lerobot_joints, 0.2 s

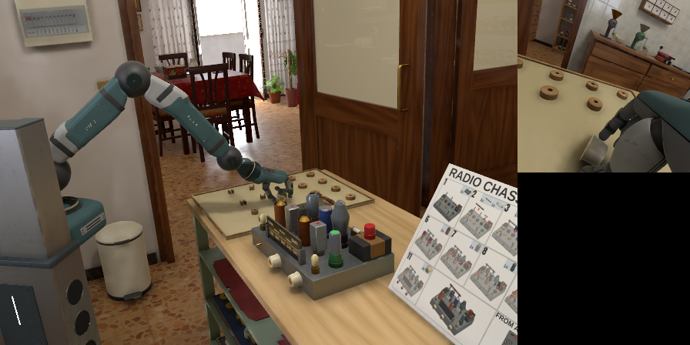R joints 58 44 100 -15 26, 439 -550 848, 37 -10 -92, 19 -96 18, 24, tips 15 20 124, 15 74 126, 6 43 74. Torso joints 575. Base. Camera -973 -884 1422, 91 26 -32, 25 -97 -8
{"j1.pos": 57.9, "j2.pos": 43.6, "j3.pos": 100.1, "j4.pos": -14.7, "j5.pos": 25.8, "grip.pos": 25, "thumb_x.pos": 15.1, "thumb_y.pos": 20.2, "thumb_z.pos": 124.2, "index_x.pos": 14.8, "index_y.pos": 74.2, "index_z.pos": 125.7, "middle_x.pos": 6.4, "middle_y.pos": 43.4, "middle_z.pos": 74.2, "t1.pos": 575.0, "forward.pos": 0.0, "left.pos": 0.0, "turn_left.pos": 0.0}

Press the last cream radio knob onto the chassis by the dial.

{"j1.pos": 57.9, "j2.pos": 43.8, "j3.pos": 101.2, "j4.pos": -17.8, "j5.pos": 26.3, "grip.pos": 25, "thumb_x.pos": 15.2, "thumb_y.pos": 19.5, "thumb_z.pos": 124.3, "index_x.pos": 14.7, "index_y.pos": 74.2, "index_z.pos": 125.6, "middle_x.pos": 6.4, "middle_y.pos": 43.4, "middle_z.pos": 74.3, "t1.pos": 574.9, "forward.pos": 0.1, "left.pos": 0.0, "turn_left.pos": 0.0}
